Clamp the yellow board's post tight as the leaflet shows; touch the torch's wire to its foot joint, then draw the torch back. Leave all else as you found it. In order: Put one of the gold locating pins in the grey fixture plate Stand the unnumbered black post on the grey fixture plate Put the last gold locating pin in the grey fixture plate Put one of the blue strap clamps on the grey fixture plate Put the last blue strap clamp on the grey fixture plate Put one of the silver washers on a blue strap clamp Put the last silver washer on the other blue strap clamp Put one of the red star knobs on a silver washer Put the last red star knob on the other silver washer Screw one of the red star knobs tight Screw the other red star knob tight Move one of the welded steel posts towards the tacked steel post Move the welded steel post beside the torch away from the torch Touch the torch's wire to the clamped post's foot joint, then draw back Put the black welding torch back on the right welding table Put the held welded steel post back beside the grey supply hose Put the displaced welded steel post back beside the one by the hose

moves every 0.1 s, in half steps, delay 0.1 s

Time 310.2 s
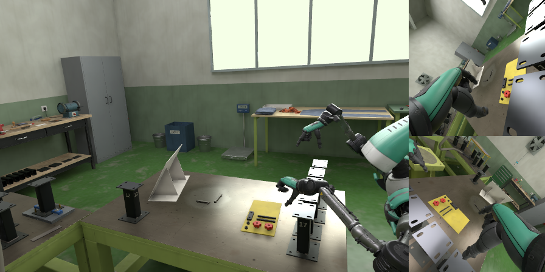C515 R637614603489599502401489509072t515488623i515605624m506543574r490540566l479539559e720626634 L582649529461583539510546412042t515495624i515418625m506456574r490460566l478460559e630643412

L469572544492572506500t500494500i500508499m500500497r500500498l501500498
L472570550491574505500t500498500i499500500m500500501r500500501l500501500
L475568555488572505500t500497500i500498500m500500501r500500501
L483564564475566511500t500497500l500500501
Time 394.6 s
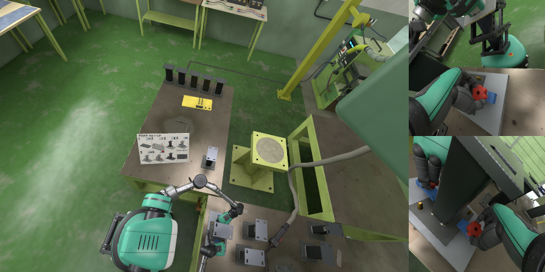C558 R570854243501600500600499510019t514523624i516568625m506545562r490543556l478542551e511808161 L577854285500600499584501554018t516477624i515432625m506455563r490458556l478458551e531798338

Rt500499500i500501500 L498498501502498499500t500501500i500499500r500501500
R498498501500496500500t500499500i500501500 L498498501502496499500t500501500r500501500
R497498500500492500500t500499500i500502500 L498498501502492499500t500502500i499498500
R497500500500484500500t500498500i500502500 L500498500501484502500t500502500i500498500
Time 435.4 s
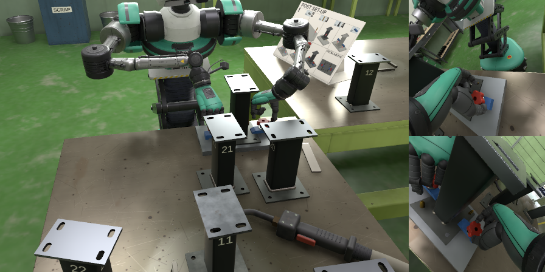C534 R509664516500600500546500411016t510525624i517567626m506545563r490543556l478542551e412617541 L552664526499600502580502439036t515489624i515418625m506456574r490460566l479461560e586608588

L499498480
L498500490498494500500
L499500496498482500500
L500498500500464500500
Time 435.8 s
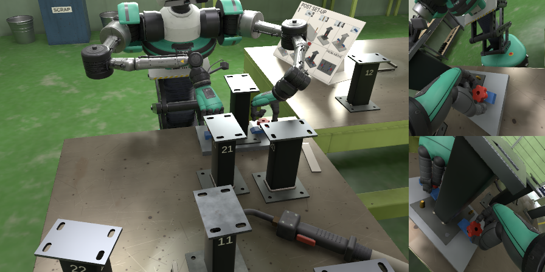C534 R509664516500600500546500411016t510525624i517567626m506545563r490543556l478542551e412617541 L552664523500600500583500445036t515488624i515418625m506456574r490460566l479461560e585608586

L502500500500446500500e533496539
L502500500500432500500
L502498500498420500500
L500496500498416500500e545496571
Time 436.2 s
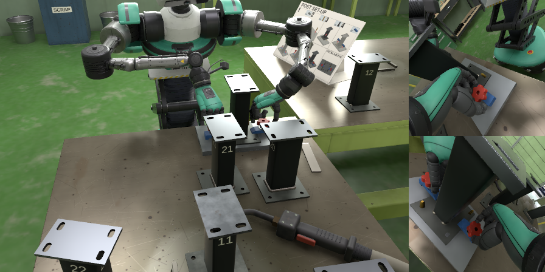C534 R509664516500600500546500411016t510525624i517567626m506545563r490543556l478542551e412617541 L552664523501600501598499478036t515488624i515418625m506456574r490460566l479461560e590608592

L500498502499420502500
L500500502499434502500
L500500500498452500500
L500498500498472500500e510494522
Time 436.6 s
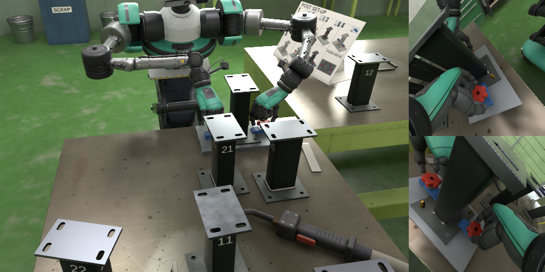C534 R509664516500600500546500411016t510525624i517567626m506545563r490543556l478542551e412617541 L552664523500600500595500532036t515488624i515418625m506456574r490460566l479461560e598607607

L500498500500488500500
hold
hold
hold
L500500500500482500500t500498500i500502500
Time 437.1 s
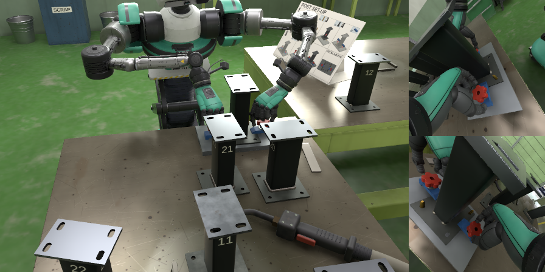C534 R509664516500600500546500411016t510525624i517567626m506545563r490543556l478542551e412617541 L552664523500600500593500537036t515488624i515418625m506456574r490460566l479461560e598607608

L498500500500464500500t501491500i501509500m500500499r500499499l500500499
L500500500500456500500t500498500i500502500m500501500r500499500l501500500
L500500500498462500500t501490499i501510499m500500498r500500499l500499499
L500500500498476500500t500503500i500497500m500500501r500500501l500500501
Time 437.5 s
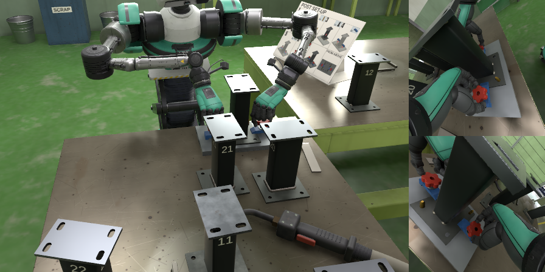C534 R509664516500600500546500411016t510525624i517567626m506545563r490543556l478542551e412617541 L552664522500600500582500557028t515483624i515423625m506457574r490459565l479461559e600606613

hold
Ll500500501
hold
hold
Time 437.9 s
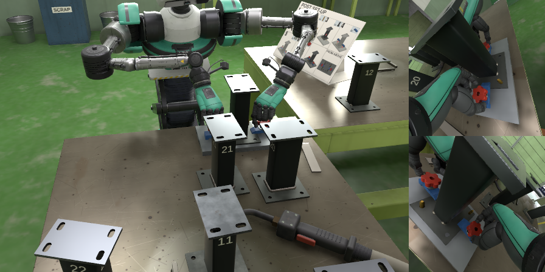C534 R509664516500600500546500411016t511525624i517567626m506545563r490543556l478542551e412617541 L552664522500600499578500562032t515486624i516421625m506456575r490459566l478461560e601606614

Lt500494500i500505500
hold
hold
Lt500496500i500505500
Lt500501500
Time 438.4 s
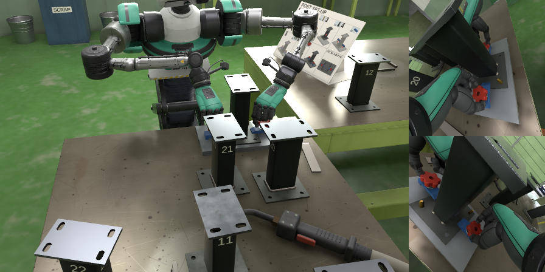C534 R509664516500600500546500411013t514527624i516565625m506545563r490543556l478542551e412617541 L552664522500600500578500562025t515481624i516426625m506456575r490459566l478461560e601606614

Li500505500
Li500505500
Li499505500
R503500503 Li499505500
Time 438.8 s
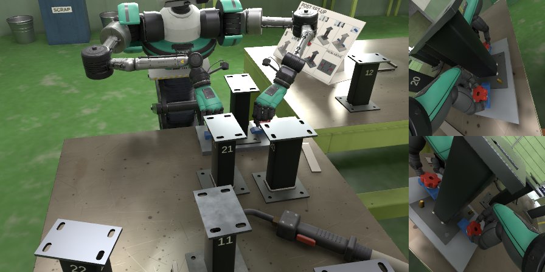C534 R509664515500600500546500411014t513526624i516566625m506545563r490543556l478542551e412617541 L552664522500600499578500562023t515482624i516431626m506456575r490459566l478461560e601606614

Lt500499500i500501500
Lt501485497i502514496m500500498r500500498l500500498
Lt502471493i504526490m500500497r500500497l501500497
Lt503467490i505531487m500500497
Lt503468490i505531487m500500497r500500497l501499497
Lt504466488i506533485m500500497r500500497
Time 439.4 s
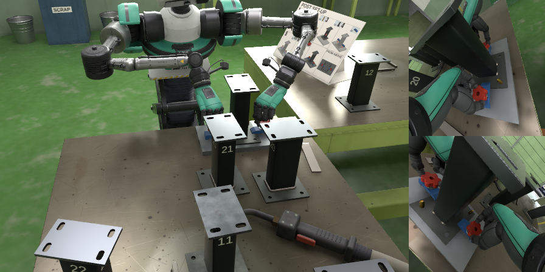C534 R509664516500600500546500411015t513525624i516567626m506545563r490543556l478542551e411617541 L552664522500600500578500562017t515478624i515435625m506456572r490460564l479461557e601606614

Lt504464487i506535483m500500497l500500498
Li505536483m500500497r500500497l500500498
L500498502500502500500m500500497l500500498
L500498502500506500500t504464486m500500497r500499497l500499498e497492495
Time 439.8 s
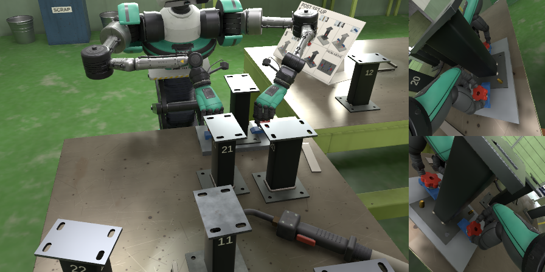C534 R509664516500600500546500411016t512525624i516567626m506545563r490543556l478542551e411617541 L552664522500600500578500562017t515478624i515435625m506456568r490460560l479460554e600606614

L500498502500512500500
L500498502500516500500i507535483m500500497r500499498l500499498
L500498502500518500500
L499498502500518500500
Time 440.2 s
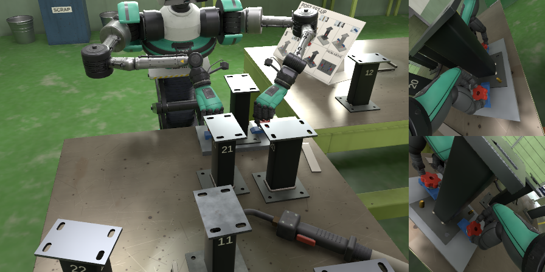C534 R509664516500600500546500411016t512525624i516567626m506545563r490543556l478542551e411616541 L552664522500600500583500556016t517477624i515434625m506456564r490459557l478459552e600606612

L499498502500520500500t500465487m500499499r499499499l500499499
L499498502500520500500
L499498502500520500500
L497498505502516501500
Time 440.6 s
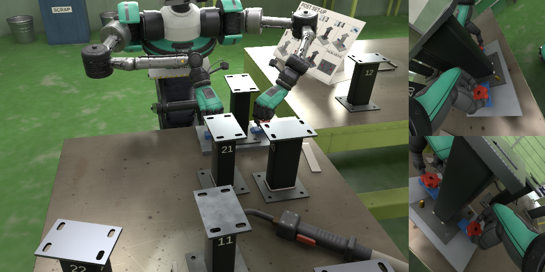C534 R509664515500600500546500411016t512525624i516567626m506545563r490543556l478542551e411616541 L552664522500600499588500547017t521477624i515434625m506455563r490458556l478458551e599606610

L497498505502514500500t494465487r500499499
L497498505502510500500
L497498505500510500500
L498498507500510500500t491466487
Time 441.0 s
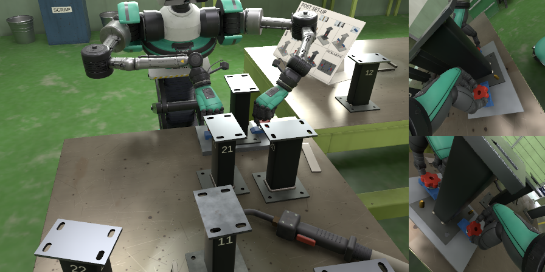C534 R509664515500600500546500411016t512525624i516567626m506545563r490543556l478542551e411616541 L552664522500600500592500540016t523476624i515434625m506455563r490457556l478458551e598607608

L498498507500510500500
Lt489466487i507537482
R500498502500500500500 L500498502500500500500
hold
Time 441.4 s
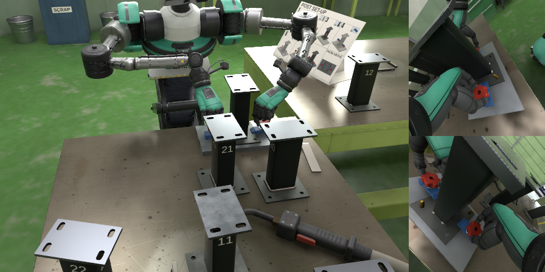C534 R509664515500600500546500411016t512525624i516567626m506545563r490543556l478542551e411616541 L552664522500600499593500538016t524476624i515434625m506455563r490457556l478458551e598607608

Lt488466487
hold
Lt487466486
Rt513528491i503473490 Lt494477493i505526490
Rt503507499i500494499 Lt497495499i501506499
Rt500499500i500501500 Lt500501500i500499500
Rt501499500i501502500 Lt499502500i499499500
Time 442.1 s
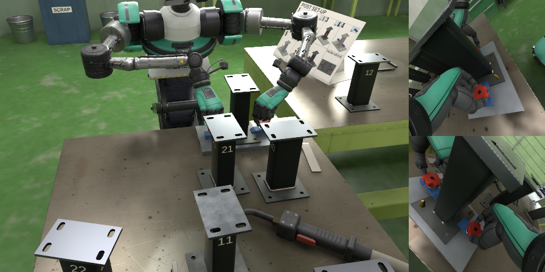C534 R509664516500600500547500412017t512524624i516568626m506545563r490543556l478542551e411616541 L552664522500600499592500539017t525477624i515433626m506455563r490457556l478458551e598607608

Rt501499500i500501500 L499498502500502500500t499502500i500499500
Rt501498500i500501500 Lt499502500i501499500
Rt503494500i500505500m500499503r500499502l500499501 Lt497506500i501494499m500501503r500501502l500501501
Rt504489499i500512499m500499506r500496504l501497503 Lt493512500i501487499m500501507r500503503l501502505
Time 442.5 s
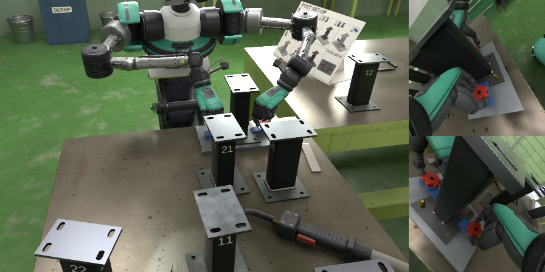C534 R509664516500600500546500411021t511522624i516570626m506545563r490543556l478542551e411616541 L552664522500600499592500538021t524479624i514430626m506455563r490457556l478458551e598607608

Rt503488500i499514499r500499505l500498505 Lt492511500i500485499m500502507r500502506l500502503
Rt501494500i499507499m500500506r500499503 L500500500t494505500i500492500m500500506r500501504l501502506
Rt500499500m500500506r500501505l500500502 Li500499500m500500505
Rl500500502 Lr500500502l501501504
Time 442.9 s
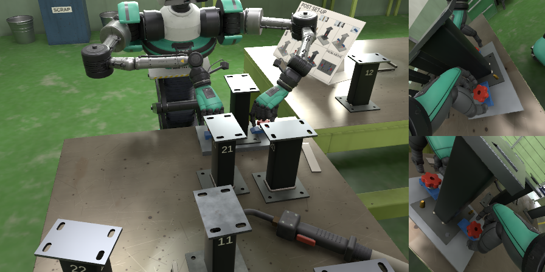C534 R509664516500600500546500411038t515510624i516583625m506544570r490541561l478539555e412616541 L552664522500600499593500538038t516490624i515416625m506457571r490460561l478461556e598607608

R498492500t500501500 L500492500t499499500r500500502
R498472500r500500502 L500474500r500500502
R491448504l501500502 L504450507r500500502l500500501
R476426519r500499501 L519426524r500500502
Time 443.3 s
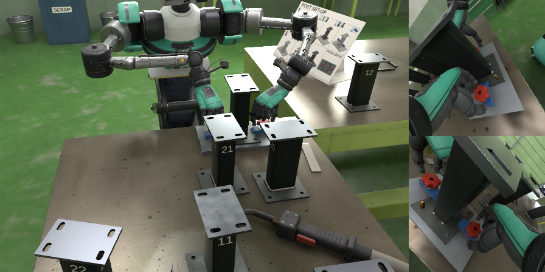C534 R509662516500600500546500411037t515511624i515582625m506544574r490541564l478539557e411615541 L552662522500600499593500538036t515489624i515418625m506457574r490460563l479461559e598606608

R457412534r500499501 L532410545r500500502
R440406548l500500501e445456512 L542398566
R427404552e437454518 L540396574500494500500e517482574
R415404538498498500500e425460528 L521396559500474502500
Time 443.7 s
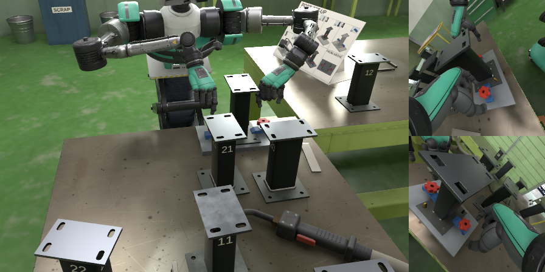C534 R502646521500600500546499411036t515511624i515582625m506544574r490540566l479539559e404609542 L558645529500600498592501538036t515489624i515418625m506457574r490460566l479461560e601604617

R409404517498496499500e418468535 L497396536499452504500
R403408494498496499500 L479394514497436505500
R404412479498496499500 L469394502495430505500
R404412471496494499500 L467392494495428505500
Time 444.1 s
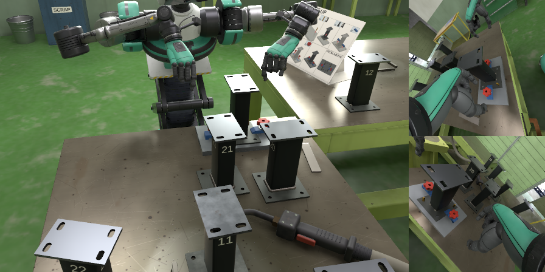C534 R484627526502600497547497412036t515511624i515582625m506544574r490540566l479539559e388602549 L559625538499600497578503562036t515489624i515418625m506457574r490460566l479461560e603601629

R404412471496494499500 L467396494495428505500
R404412473495494497500 L470400495495432505500
R406414473495494497500e452486545 L472412497495440505500
R411420475495496497500 L479432499497454503500
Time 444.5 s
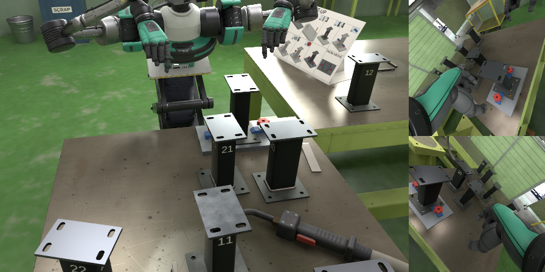C534 R463607519504600494551492414036t515511624i515582625m506544574r490540566l479539559e373600560 L552602536498600492534509593036t515489624i515418625m506457574r490460566l479461560e601593626

R422428479498496499500 L485454500497468503500
R440446482498496499500 L492478500498484500500
R459462486 L498492500
R478480493
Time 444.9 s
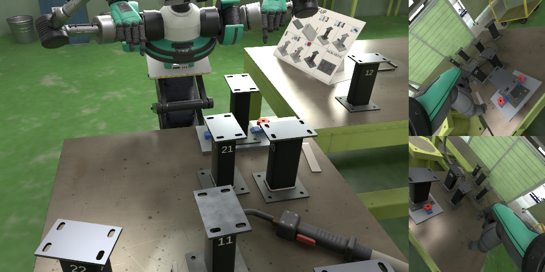C534 R448594515506599491554490416036t515511624i515582625m506544574r490540566l479539559e368598565 L549593536499599489516511598036t515489624i515418625m506457574r490460566l479461560e600589624

L500500500500500500500
hold
hold
hold
Rt500499500i500502501m500500502
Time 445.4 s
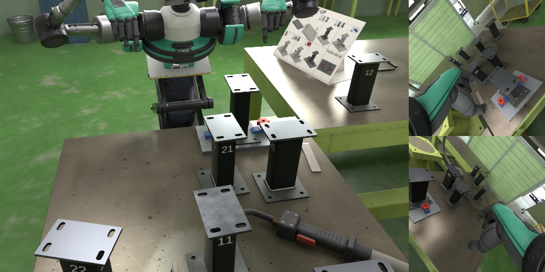C534 R447593514506599491554490416037t515511624i515582625m506544574r490540566l479539559e368598565 L549594536499599489516511598036t515489624i515418625m506457574r490460566l479461560e600589624

Rt500493501i501508501m499501515r500499505l501499503
Rt500484501i503513501m498519539r499505532l501497517
Rt500480499i505519499m498543547r497534553l498515542
Rt500484498i504513499m499553534r496558548l493548545
Ri503509498m500540513r499560523l492563525
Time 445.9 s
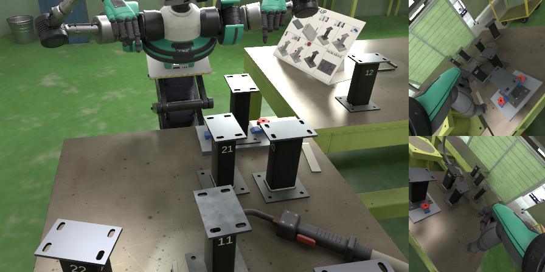C534 R447593514506599491554490416067t515497625i518597626m504560613r489545599l480537580e368598565 L549594536499599489516511598036t515489624i515418625m506457574r490460566l479461560e600589624

Rm500523501r499531504l493548502
Rm500512499r501515498l499521494
Rr500507499l501508496
Rl501505497
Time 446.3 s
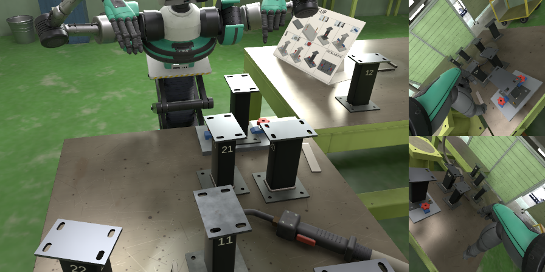C534 R447593514506599491554490416096t515488623i521604625m504603626r488601623l471599605e368598565 L549594536499599489516511598036t515489624i515418625m506457574r490460566l479461560e600589624

hold
hold
Rl500500501
Lt500503501i501496501m499500507
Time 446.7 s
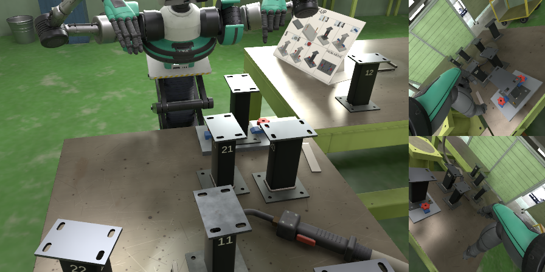C534 R447593514506599491554490416096t515488623i521604625m504606625r487607622l472604602e368598565 L549594536499599489516511598036t515489624i515418625m506457574r490460566l479461560e600589624

Rl501500500 Lt500511501i504488501m499493526
Rl500501500 Lt500519500i505484501m499468546
Lt500519498i505482498m501444542
Lt500513498i503491499m504450526
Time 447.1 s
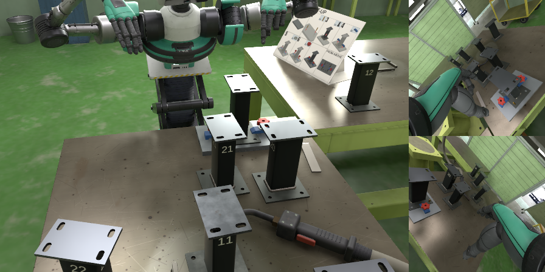C534 R447593514506599491554490416096t515488623i521604625m504606625r487607622l472604603e368598565 L549594536499599489516511598066t515503625i521401626m506442612r490460566l479461560e600589624

Li503494498m500471505
Lm500485499
Li501499500
hold
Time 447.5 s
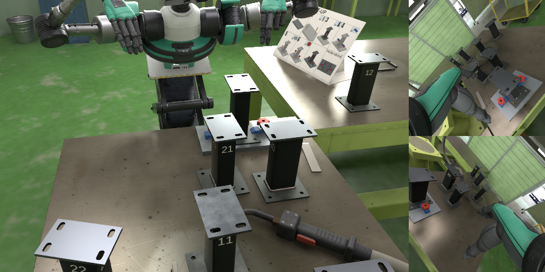C534 R447593514506599491554490416096t515488623i521604625m504606625r487607622l472604602e368598565 L549594536499599489516511598096t515512623i523397625m507395625r490460566l479461560e600589624

hold
hold
hold
B504500500
B510500499
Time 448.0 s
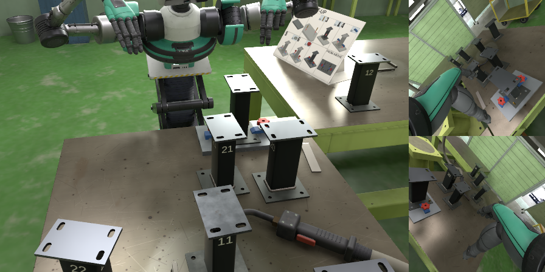C534 R447593514506599491554490416096t515488623i521604625m504606625r487607622l472604602e368598565 L549593536499599489516511598096t515512623i524394624m507394625r490460566l479461560e600589624

B517500499
B523500499
B529499499
B534499498
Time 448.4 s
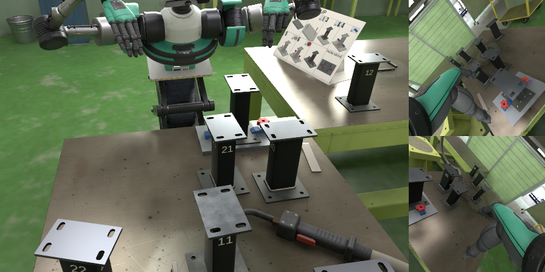C534 R448593507506599491553490416096t515488623i521604625m504606625r487607622l472604602e369598560 L551594529499599489516511598096t515512623i524394624m507394625r490460566l479461560e601589618

B536499498
B538500497
B537499498
L500498502 B536499498
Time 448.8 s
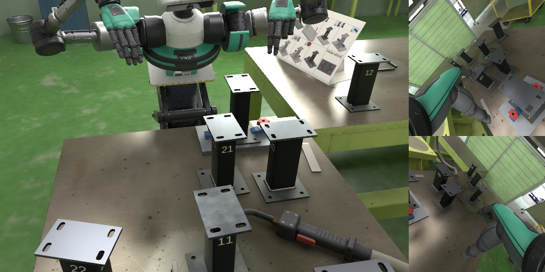C534 R450593491506599491553490416096t515488623i521604625m504606625r487607622l472604602e372598543 L553594512498599489517511598096t515512623i524394624m507394625r490460566l479461560e604589599

B532499498
B528500498
B521500499
B515500500
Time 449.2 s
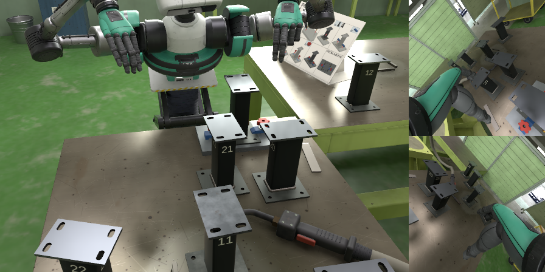C534 R451593480506599492552490415096t515488623i521604625m504606625r487607622l472604602e373598534 L554594501498599490517511598096t515512623i524394624m507394625r490460566l479461560e606589590

hold
hold
hold
hold
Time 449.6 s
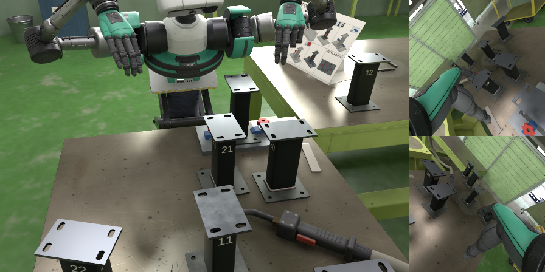C534 R451593478506599491552490415096t515488623i521604625m504606625r487607622l472604602e374598530 L555593499498599489517511598096t515512623i524394624m507394625r490460566l479461560e606589586

hold
hold
hold
hold
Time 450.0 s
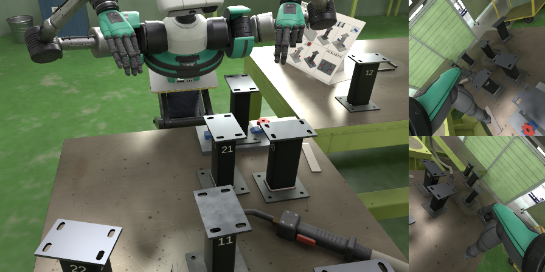C534 R451593478506599491552490415096t515488623i521604625m504606625r487607622l472604602e374598530 L555594499498599489517511598096t515512623i524394624m507394625r490460566l479461560e606589586

hold
R500496502 L500496502
Re505506495 Le499506496
R500496502e507512488 L499496502e499514490
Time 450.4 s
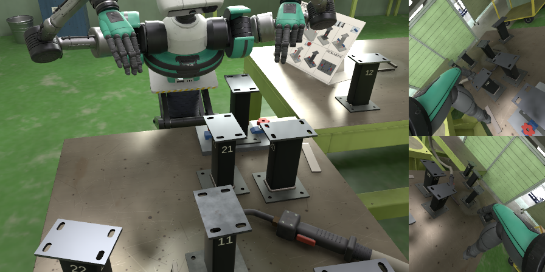C534 R452592478506599491552490415096t515488623i521604625m504606625r487607622l472604602e374598530 L555593499498599489517511598096t515512623i524394624m507394625r490460566l479461560e606589586

R500498500e512522481 L498498500e497524482
Re516526475 Le496526478
Re519532468 Le497534474
Re521530470 Le495532472
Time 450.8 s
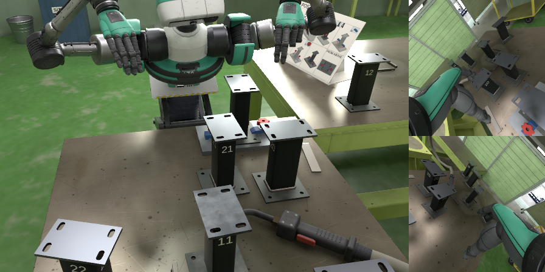C534 R452592478506599491552490415096t515488623i521604625m504606625r487607622l472604602e377603525 L555593499498599489517511598096t515512623i524394624m507394625r490460566l479461560e606595582

Re523532467 Le494536470
R499500502e525532467 L500498502e494536469
Re523528469 L500498500e494532470
R500498500e521522476 L500498500e494526475
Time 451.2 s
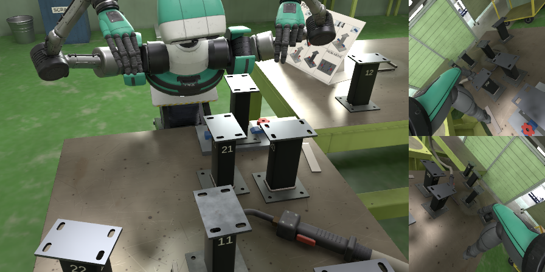C534 R451592478506599491552490415096t515488623i521604625m504606625r487607622l472604602e381610519 L555593499498599489517511598096t515512623i524394624m507394625r490460566l479461560e605602576

R500500502e516518481 L500500502e495522479
R500502500e513514486 L500502500e496516485
Re506508492
hold
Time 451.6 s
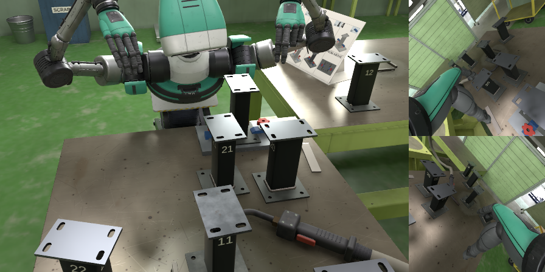C534 R452592478506599491552490415096t515488623i521604625m504606625r487607622l472604602e384613516 L555593499498599489517511598096t515512623i524394624m507394625r490460566l479461560e604605572

hold
hold
hold
hold
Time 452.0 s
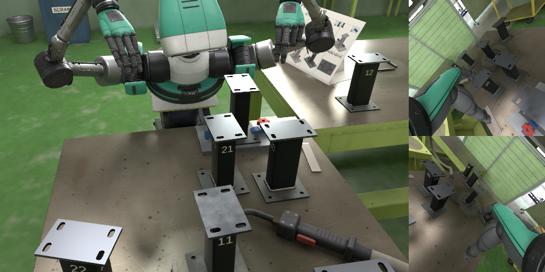C534 R451592478506599491552490415096t515488623i521604625m504606625r487607622l472604602e384612516 L555593499498599489517511598096t515512623i524394624m507394625r490460566l479461560e604605572

hold
hold
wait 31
R515524486508504483500
R533552469518508464500
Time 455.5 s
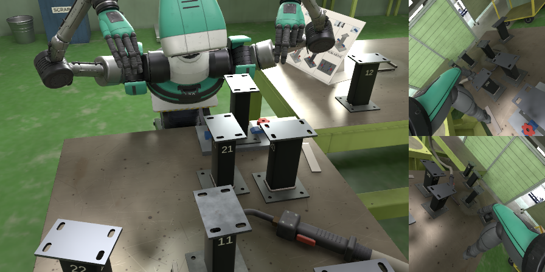C534 R452593478506599491552489415096t515488623i521604625m504606625r487607622l472604602e384613516 L555593499498599489517511598096t515512623i524394624m507394625r490460566l479461560e604605572

R546578453526510450500
R554588447530512441500
R560596443533512436500e464572522
R562600443533514434500
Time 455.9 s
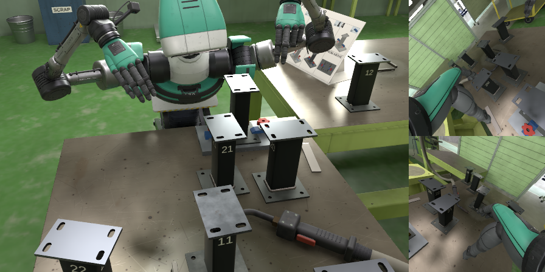C534 R463608469540591508542489410096t515488623i521604625m504606625r487607622l472604602e380624516 L555594499498599489517511598096t515512623i524394624m507394625r490460566l479461560e604605572

R560602443533514434500
R560604445533514434500
R561602449533514436500
R566598458530514441500
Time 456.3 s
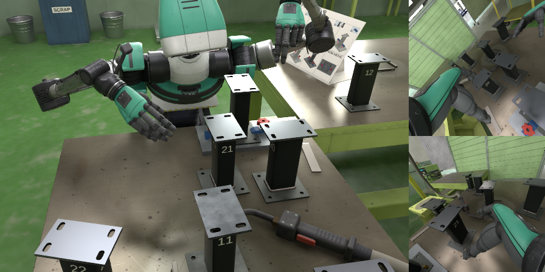C534 R478629458579557521529496404096t515488623i521604625m504606625r487607622l472604602e375641521 L555593499498599489517511598096t515512623i524394624m507394625r490460566l479461560e604605572

R568586476520510458500
R568572493511506477500
R561554505e520518482
R548538508
